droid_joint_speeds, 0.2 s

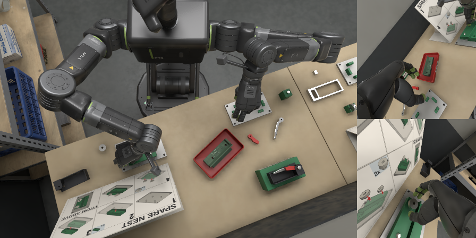R joints 130 18 -119 100 92 -97 139, 510 -138 58, -1 0 -100, 38 -92 0, 43, tips 15 18 124, 24 76 125, 6 76 126, -10 40 66, -22 39 58. L joints 138 74 -80 140 101 -95 63, 330 246 192, 0 0 -100, -100 8 0, 52, tips 15 -13 124, 23 -80 125, 6 -81 125, -10 -41 66, -21 -39 59. Torso joints 180. Base. Camera 574 45 1009, -23 0 -97, -1 100 0

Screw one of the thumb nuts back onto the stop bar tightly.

[0.18, 0.47, -0.02, 0.71, -0.76, 0.72, -1.24, 0.55, 0.000, 0.000, 0.000, 0.000, 0.000, 0.000, 0.000, 0.000, 0.000, 0.000, 0.000, 0.000, 0.000, 0.000, 0.000, 0.02, -0.01, 0.02, -0.02, 0.02, -0.02, -0.01, 0.46, 0.000, 0.000, 0.000, 0.000, 0.000, 0.000, 0.000, 0.000, 0.000, 0.000, 0.000, 0.000, 0.000, 0.000, 0.000, -0.008, 0.000, 0.000, 0.00]
